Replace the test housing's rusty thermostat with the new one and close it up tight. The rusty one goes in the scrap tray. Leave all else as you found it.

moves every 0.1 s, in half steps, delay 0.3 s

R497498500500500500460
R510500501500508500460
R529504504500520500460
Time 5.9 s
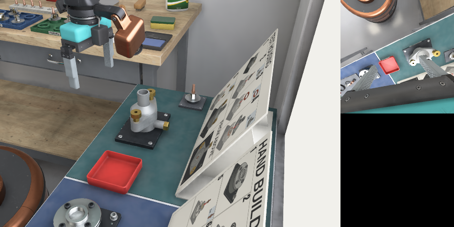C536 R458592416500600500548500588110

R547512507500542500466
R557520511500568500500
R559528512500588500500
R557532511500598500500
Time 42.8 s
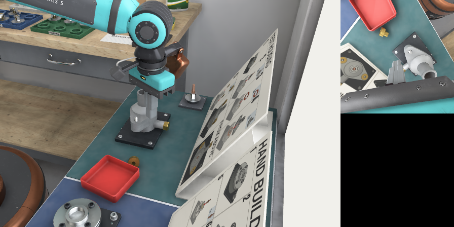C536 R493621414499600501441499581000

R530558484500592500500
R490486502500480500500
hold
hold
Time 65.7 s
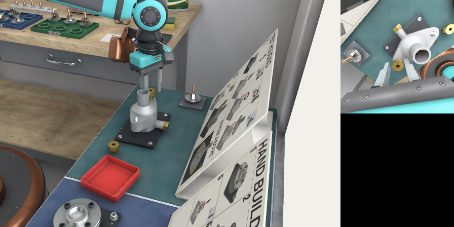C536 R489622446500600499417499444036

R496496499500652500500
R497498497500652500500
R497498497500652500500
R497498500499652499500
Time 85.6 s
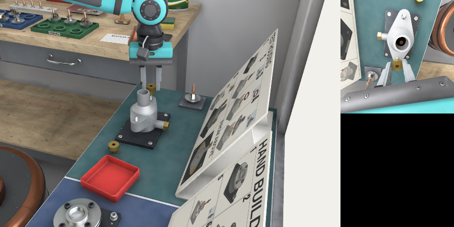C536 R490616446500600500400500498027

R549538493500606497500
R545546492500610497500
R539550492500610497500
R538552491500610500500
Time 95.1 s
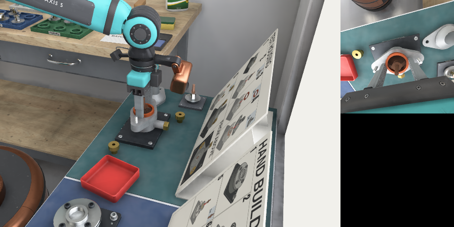C536 R485628433500600500529500596057

R497452497
R497416489
R500400476
R507414450
R516446425
R524494401
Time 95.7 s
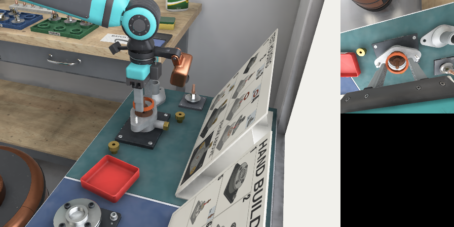C536 R485618432500600500529500596057

R528534385
R530568379
R529592384
R525606397
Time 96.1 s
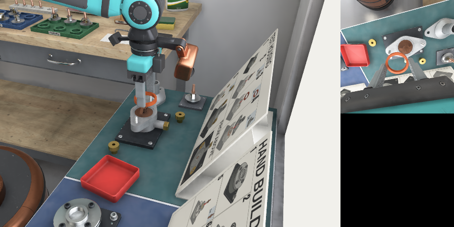C536 R489614419500600501529499596057

R519610415
R512598438
R506582460
R503558479
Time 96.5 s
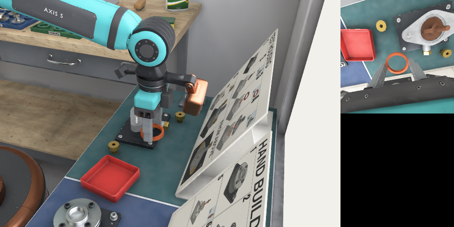C536 R494629402500600501529499596057

R501538490
R500522497
R499510499500502500514
R497502500500502500513
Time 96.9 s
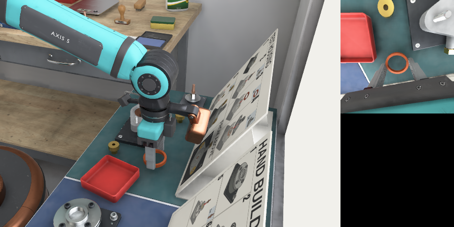C536 R495641397500600500529500596057

hold
R497496500500500500500
hold
hold
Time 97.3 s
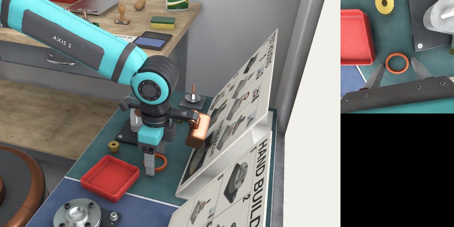C536 R495642397500600500529500596070

R497478506
R495456514500500500460
R488424537
R481404561
R475394585
R470392599
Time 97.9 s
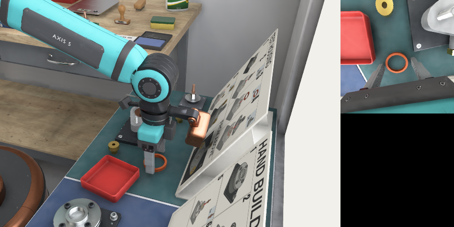C536 R494639398500600500529500596053

R466400610
R464410615
R465434614
R468462605
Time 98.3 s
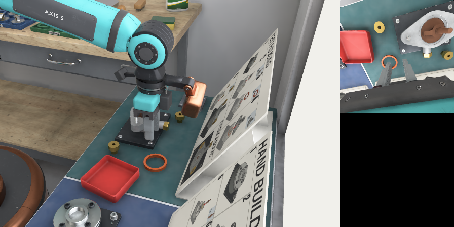C536 R491623411500600500529500596030

R475500579
R482528551
R490542526
R495540512
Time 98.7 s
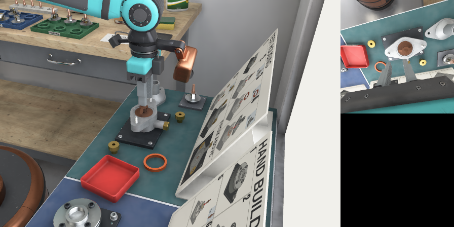C536 R486613428500600500529500596030

R496526504
hold
hold
hold
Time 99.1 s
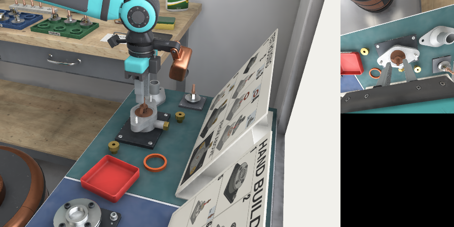C536 R485619433500600500529500596030

R499498499500500500470
hold
hold
hold
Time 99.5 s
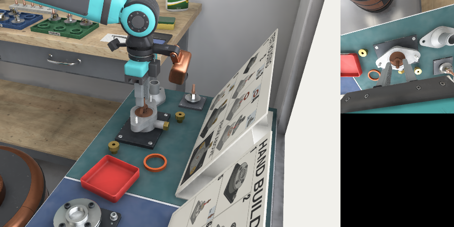C536 R484621433500600500529500596029

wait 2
R499474499
R497450495
R492420479
R483408456
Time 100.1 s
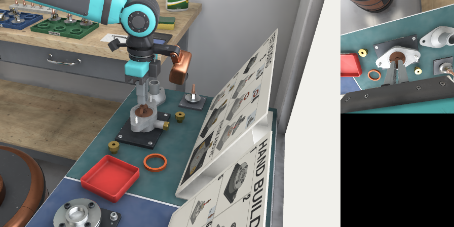C536 R485621433500600500529500596007

R470420420
R460444389
R453478367
R451504360
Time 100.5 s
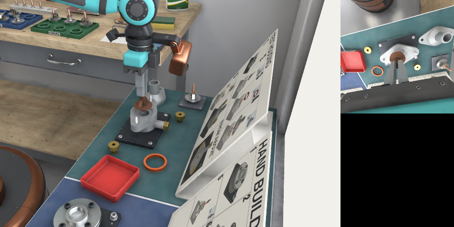C536 R484610430500600500529500596007

R451530357
R451548357
R453564361
R457572371
